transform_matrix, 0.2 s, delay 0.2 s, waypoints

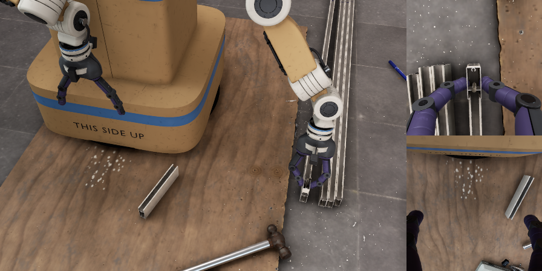R 345 28 269, 0 0 -100, 0 100 0, 126, tips 0 -74 146, 0 74 147. L 291 559 54, 26 -1 -97, -4 -100 0, 12, tips 0 14 146, 0 -14 146. Camera 999 456 961, -66 -16 -74, -23 97 -1
right matrix: -1.000 0.000 -0.002 0.345 0.000 1.000 -0.002 0.028 0.002 -0.002 -1.000 0.269; gripper: 0.126; thumb: 0.000 -0.074 0.146; index: 0.000 0.074 0.147
left matrix: 0.965 -0.038 0.260 0.291 -0.038 -0.999 -0.008 0.559 0.260 -0.002 -0.966 0.054; gripper: 0.012; thumb: 0.000 0.014 0.146; index: 0.000 -0.014 0.146

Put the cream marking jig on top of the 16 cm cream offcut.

right matrix: -1.000 0.001 0.000 0.345 0.001 1.000 -0.001 0.027 0.000 -0.001 -1.000 0.269
left matrix: 0.965 -0.038 0.260 0.291 -0.038 -0.999 -0.008 0.559 0.260 -0.002 -0.966 0.055; gripper: 0.000; thumb: 0.000 0.001 0.141; index: 0.000 0.004 0.138
